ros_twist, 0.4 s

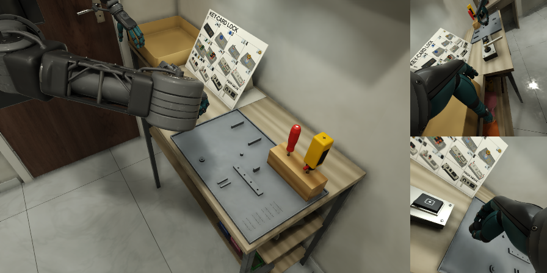R 479 -172 109, 0 -1 -100, 100 -5 0, 21, tips 15 29 124, 24 66 125, 6 65 125, -10 42 56. L 453 394 149, 0 0 -100, -42 91 0, 96, tips 15 12 123, 21 -106 124, 4 -106 125, -13 -107 122. Base. Camera 93 -871 783, 37 60 -71, 85 -53 -1

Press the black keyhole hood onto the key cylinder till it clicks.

right_twist: {linear: {x: 0.017, y: 0.237, z: -0.011}, angular: {x: 0.01, y: -0.01, z: 0.23}}
right_gripper: {position: 0.006}
right_thumb: {thumb_x: 0.000, thumb_y: 0.000, thumb_z: 0.000}
right_index: {index_x: 0.000, index_y: 0.000, index_z: 0.000}
right_middle: {middle_x: 0.000, middle_y: 0.000, middle_z: 0.000}
right_ring: {ring_x: 0.000, ring_y: 0.000, ring_z: 0.000}
left_twist: {linear: {x: 0.000, y: 0.000, z: 0.000}, angular: {x: 0.00, y: 0.00, z: 0.00}}
left_gripper: {position: 0.096}
left_thumb: {thumb_x: 0.000, thumb_y: 0.000, thumb_z: 0.000}
left_index: {index_x: 0.000, index_y: 0.000, index_z: 0.000}
left_middle: {middle_x: 0.000, middle_y: 0.000, middle_z: 0.000}
left_ring: {ring_x: 0.000, ring_y: 0.000, ring_z: 0.000}
cmd_vel: {linear: {x: 0.000, y: 0.000}, angular: {z: 0.000}}
